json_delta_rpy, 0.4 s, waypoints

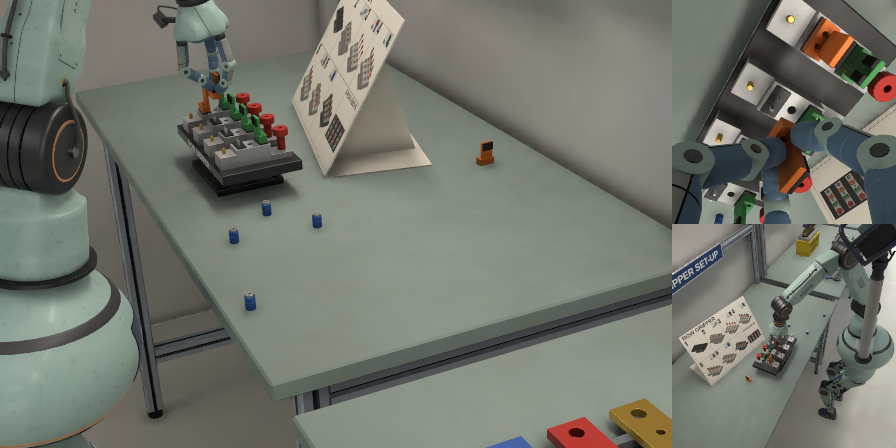R 334 375 163, 13 0 -99, 99 5 13, 11, tips 0 -7 141, 17 4 145, -16 3 145. Base. Camera -128 -1337 724, 33 84 -43, 92 -39 -6

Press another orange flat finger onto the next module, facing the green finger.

{"arm": {"position": {"x": -2.6, "y": 5.4, "z": -24.9}, "rotation": {"roll": 0.5, "pitch": 0.2, "yaw": -0.5}, "grip": 0.00, "thumb": {"thumb_x": 0.0, "thumb_y": 0.5, "thumb_z": -0.3}, "index": {"index_x": -15.9, "index_y": -3.2, "index_z": -7.4}, "middle": {"middle_x": 15.3, "middle_y": -2.0, "middle_z": -7.0}}, "base": {"forward": 0.1, "left": 0.2, "turn_left": 0.0}}
